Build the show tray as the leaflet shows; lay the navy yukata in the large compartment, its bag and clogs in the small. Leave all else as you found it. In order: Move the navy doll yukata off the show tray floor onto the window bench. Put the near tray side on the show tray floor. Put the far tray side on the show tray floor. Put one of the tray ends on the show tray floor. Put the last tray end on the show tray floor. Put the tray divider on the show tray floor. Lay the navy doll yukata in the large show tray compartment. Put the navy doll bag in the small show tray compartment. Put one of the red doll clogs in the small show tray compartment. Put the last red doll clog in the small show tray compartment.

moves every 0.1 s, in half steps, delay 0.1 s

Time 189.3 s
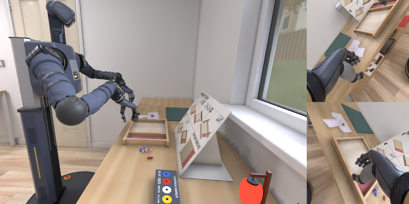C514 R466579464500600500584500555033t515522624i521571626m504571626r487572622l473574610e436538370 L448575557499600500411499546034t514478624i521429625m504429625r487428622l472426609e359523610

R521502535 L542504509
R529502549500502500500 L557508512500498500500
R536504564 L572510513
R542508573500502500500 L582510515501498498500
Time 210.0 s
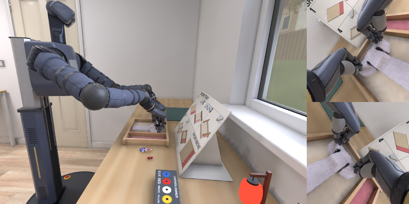C514 R509590464500600500591500542000t515541625i522553626m502549625r487548621l472549609e451528382 L511590494500600500413500548000t514459626i522447626m501450626r487453621l472451609e426549554

R507510498501496496500 L507508498
R507510498501496496500 L508508496497502497500
R505510498501498496500 L506508496498504495500
R505512498501498496500 L505510498
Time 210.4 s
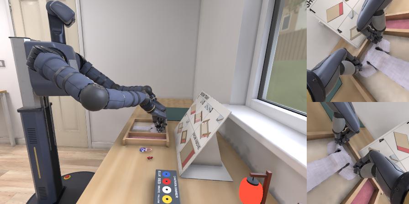C514 R511592463503600501590497544000t515541625i522553626m502549625r487548621l472549609e450529381 L512592494503600498414503550000t514459626i522447626m501450626r487453621l472451609e425550554

R504516499 L504514499499502497500
R504516501 L504516499
R502510501 L503512499
R500504500501500498500
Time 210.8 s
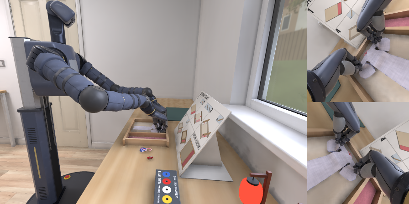C514 R512595463504600501589495545000t515541625i522553626m502549625r487548621l472549609e450530382 L513595494505600497415506552000t514459626i522447626m501450626r487453621l472451609e425551553

hold
hold
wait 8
Lt500491495
Lt498509499
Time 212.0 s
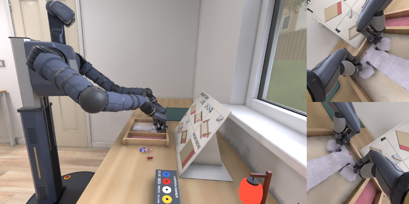C514 R512595463505600502589494545000t515541625i522553626m502549625r487548621l472549609e450531382 L513595493505600497415506552000t514459626i522447626m501450626r487453621l472451609e425551553

Lt498510499
L499504502t497515499
Lt498515499
hold
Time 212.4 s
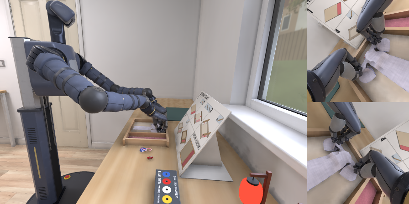C514 R512595463505600502589494545000t515541625i522553626m502549625r487548621l472549609e450531382 L513595493505600497415506552000t511475625i520463620m504459621r487453621l472451609e425551553

Lt499506499
hold
hold
hold
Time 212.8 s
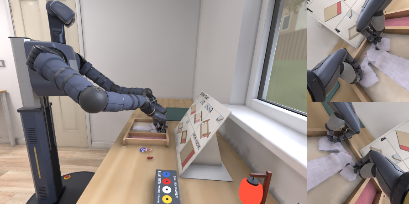C514 R512595463505600502589494545000t515541625i522553626m502549625r487548621l472549609e450531382 L513595493505600498415505552004t509484624i518471615m505460620r487453621l472451609e425551553

Rt502521490i498493497m501506500r501505499l500505500
Rt497488500i499507502
Rt497487500i499507501r501503499l501504500
Rt497484501i500507501m502501500r500499498l502500498
R502502501t498488500i500507501r500498498
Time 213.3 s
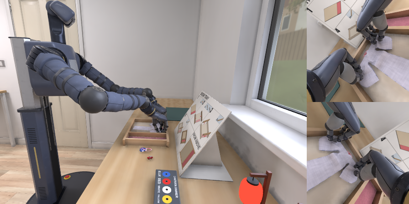C514 R512595463505600502589494545008t512533624i521557627m503555625r488552620l473554609e450531382 L513595493505600498415505552003t509484624i518471615m505460620r487453621l472451609e425551553

hold
Ri501507501
Ri501507501
hold
Rt500498500i500507501
hold
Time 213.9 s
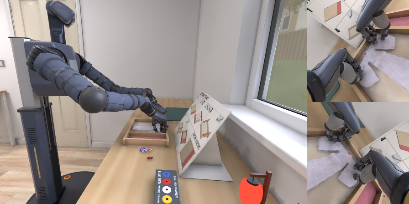C514 R512595463505600502589494545018t511524624i521560628m504555625r488550618l474553607e450531382 L513595493505600498415505552004t509484624i518471615m505460620r487453621l472451609e425551553

Ri500507501
Ri501507501
R500500500i501507501 L500498500
R500494500i501507501 L500492500
R502484501i500507501 L502484501
R502476501i500507500 L502476501
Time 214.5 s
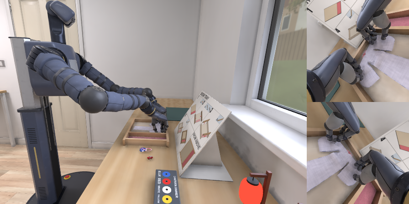C514 R512595463505600502589495545022t511523624i522566629m504555625r488550618l474553607e450531382 L513595493505600498415505552004t509485624i518471615m505460620r487453621l472451609e425551553

R497468501 L500470500
R500506500i501505500 L498506499
Ri501506500
hold
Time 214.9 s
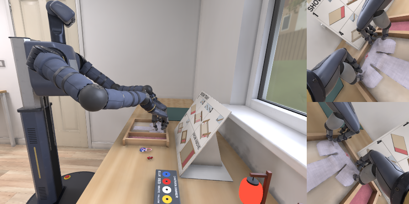C514 R512591463506600502589494545024t511523624i521569629m504555625r488550618l474553607e450529381 L513591494505600497415506552004t509485624i518471615m505460620r487453621l472451609e426550554

hold
hold
R497488501 L500490500
R498478499 L502478501
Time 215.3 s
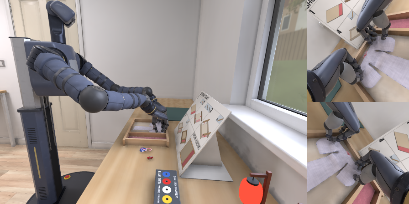C514 R512593463505600502589495545025t511523624i522570629m504555625r488550618l474553607e450530381 L513593494505600497415506552004t509485624i518471615m505460620r487453621l472451609e425551553

R500464500 L500462500
R498450499 L497450501
R497440497500504500500 L494438504
R496438492500508500500 L491432512500498500500
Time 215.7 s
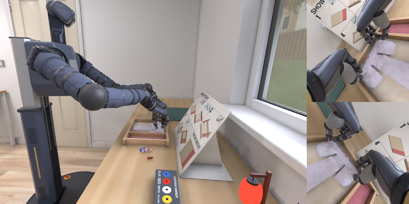C514 R512586463505600502589494545025t511523624i522570629m504555625r488550618l474553607e450527380 L513585494505600497415506552004t509485624i518471615m505460620r487453621l472451609e427549555

R493460485499516502500e500480487 L480446531502492501500
R489486477499522502500 L468466548501490503500
R487500476499526502500 L462478557499488502500
R488502474500528500500 L460484558499488502500
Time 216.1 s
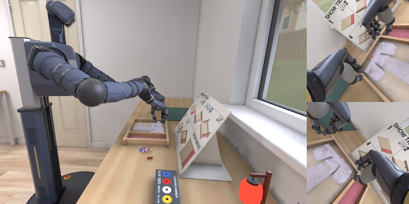C514 R510577460505600501594495535025t511523624i522571629m504555625r488550618l474553607e450524377 L509574500505600498412505548004t509485624i518471615m505460620r487453621l472451609e425546561

R486502474500526500500 L460486558501488503500
R486502474501526503500 L462484558501488503500
R486502474501528503500 L464484559501488503500
R484504475500528500500 L464486559501488504500
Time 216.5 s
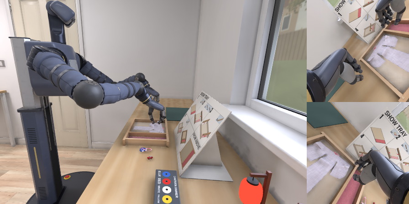C514 R507577454504600501599495515025t511523624i522571629m504555625r488550618l474553607e448525375 L500570513504600499408504539004t509485624i518471615m505460620r487453621l472451609e418548572

R485502476500526500500 L464486559499488502500
R487500476499526502500 L464486557499488502500e464488547
R488500474499526502500 L462486557501488503500
R486500474499526502500e499498497 L462484558501488503500
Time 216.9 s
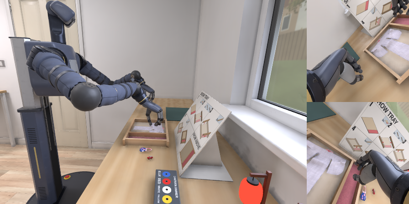C514 R504578448504600500600496494025t511523624i522571629m504555625r488550618l474553607e447527374 L492567526503600499405503530004t509485624i518471615m505460620r487453621l472451609e409546582

R487502472499526502500 L462486558501488503500
R488500474500526500500 L462484558501488503500
R486500474500528500500 L462484558499486502500
R486502474499528502500 L462484557499486502500
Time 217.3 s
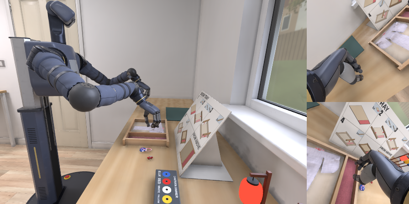C514 R501578442503600500597497474025t511523624i522571629m504555625r488550618l474553607e446527373 L484563539502600500402502521004t509485624i518471615m505460620r487453621l472451609e400543591

R486502474499526502500 L461484556501488503500
R485502476499526502500 L461482556501488503500
R486500474499528502500 L465484549501490503500
R486500474500526500500 L472486543499492502500
